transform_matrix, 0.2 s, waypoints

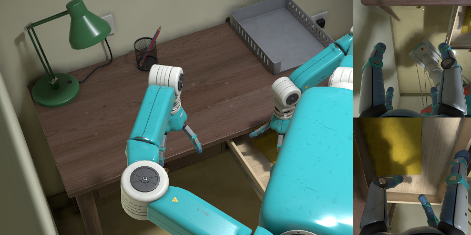R 203 -415 773, -1 4 -100, -11 99 4, 49, tips 0 -33 123, 95 0 110, 0 30 123, -95 0 110. L 415 -55 1080, 0 0 -100, 0 -100 0, 126, tips 0 73 123, 73 0 123, 0 -73 123, -73 0 123. Camera -19 838 2197, 29 -63 -72, -93 -37 -6
right matrix: -0.994 -0.112 -0.011 0.203 -0.112 0.993 0.037 -0.415 0.007 0.038 -0.999 0.773; gripper: 0.049; thumb: 0.000 -0.033 0.123; index: 0.095 0.000 0.110; middle: 0.000 0.030 0.123; ring: -0.095 0.000 0.110
left matrix: 1.000 0.001 -0.002 0.415 0.001 -1.000 0.001 -0.055 -0.002 -0.001 -1.000 1.080; gripper: 0.126; thumb: 0.000 0.073 0.123; index: 0.073 0.000 0.123; middle: 0.000 -0.073 0.123; ring: -0.073 0.000 0.123

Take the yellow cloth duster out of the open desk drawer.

right matrix: -0.993 -0.121 -0.013 0.190 -0.122 0.991 0.052 -0.420 0.007 0.053 -0.999 0.732; gripper: 0.035; thumb: 0.000 -0.030 0.122; index: 0.096 0.000 0.109; middle: 0.000 0.026 0.122; ring: -0.096 0.000 0.109
